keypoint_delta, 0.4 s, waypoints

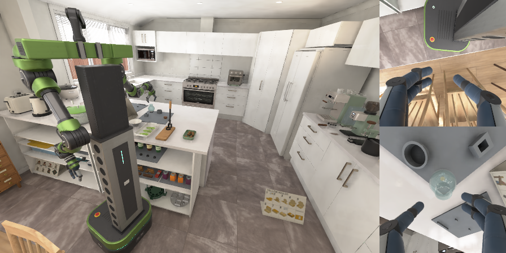R -467 606 1965, -17 97 20, -77 0 -64, 72, tips 0 -45 145, 12 43 146, -12 44 146. L -747 834 837, 0 100 0, 86 0 -51, 40, tips 0 29 145, 12 -28 146, -12 -28 146. Base. Camera 1675, 2 44 90, 100 -4 0

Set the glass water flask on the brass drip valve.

R495553503503500503496500497t500500500i500500500m500500500 L500500500496500503504500498t500500500i500501500m500501500 B500500500
